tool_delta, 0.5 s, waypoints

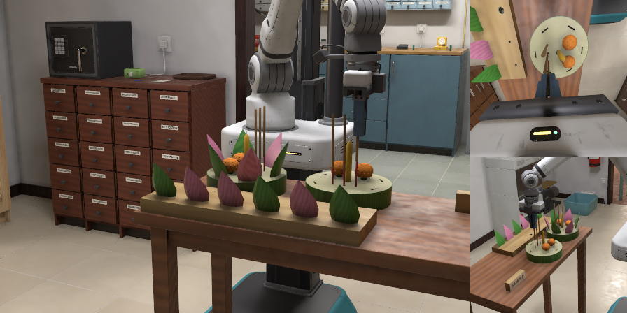R 249 227 1180, 0 100 0, 41 0 91, 4. Base. Camera 388, 0 23 97, 100 1 0

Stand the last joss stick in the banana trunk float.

R502501513500500500496
